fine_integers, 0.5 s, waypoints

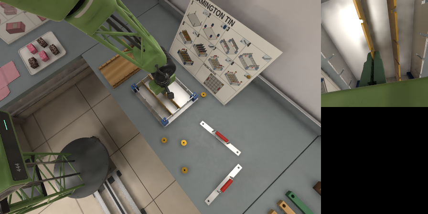R 845 -97 888, 0 0 -100, -99 -11 0, 2. Base. Camera 707 -361 1556, 12 30 -95, 83 -56 -7
84537,-9694,88774,-23355,20956,-31,219,0,0,0

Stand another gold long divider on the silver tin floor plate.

84466,-9734,87954,-23355,20956,-30,0,-2,-9,0
